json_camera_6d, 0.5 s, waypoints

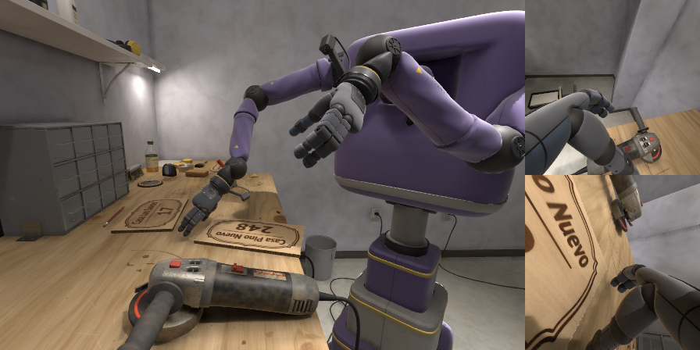R -196 140 753, -56 78 30, -30 15 -94, 83, tips 17 -11 104, 26 92 107, 7 92 107. L 59 -52 395, -73 62 29, -4 -47 88, 83, tips 17 11 104, 26 -92 107, 7 -92 107. Camera 339, 1 -97 -23
{"right": {"position": [-0.196, 0.140, 0.753], "rotation": [0.777, 0.613, -0.144, -0.296, 0.153, -0.943], "gripper": 0.083, "thumb": [0.017, -0.011, 0.104], "index": [0.026, 0.092, 0.107], "middle": [0.007, 0.092, 0.107]}, "left": {"position": [0.059, -0.052, 0.395], "rotation": [-0.685, -0.631, -0.364, -0.040, -0.466, 0.884], "gripper": 0.083, "thumb": [0.017, 0.011, 0.104], "index": [0.026, -0.092, 0.107], "middle": [0.007, -0.092, 0.107]}}

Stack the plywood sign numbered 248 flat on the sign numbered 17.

{"right": {"position": [-0.195, 0.152, 0.759], "rotation": [0.777, 0.613, -0.144, -0.296, 0.153, -0.943], "gripper": 0.083, "thumb": [0.017, -0.011, 0.104], "index": [0.026, 0.092, 0.107], "middle": [0.007, 0.091, 0.106]}, "left": {"position": [0.059, -0.052, 0.395], "rotation": [-0.685, -0.631, -0.364, -0.040, -0.466, 0.884], "gripper": 0.083, "thumb": [0.017, 0.012, 0.104], "index": [0.026, -0.092, 0.107], "middle": [0.007, -0.092, 0.107]}}
